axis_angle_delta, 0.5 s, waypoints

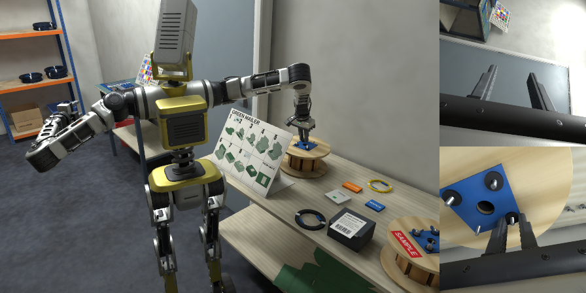R 60 -638 938, 7 -23 -97, 95 31 0, 20. L 419 394 1129, 91 -41 0, 0 0 100, 50. Base. Camera -1119 223 1620, 84 -29 -46, -34 -94 -2

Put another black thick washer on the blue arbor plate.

right position: 0.0 0.0 0.4; gripper: 3.2
left position: 0.0 0.0 0.0
base: 0.0 0.0 0.0
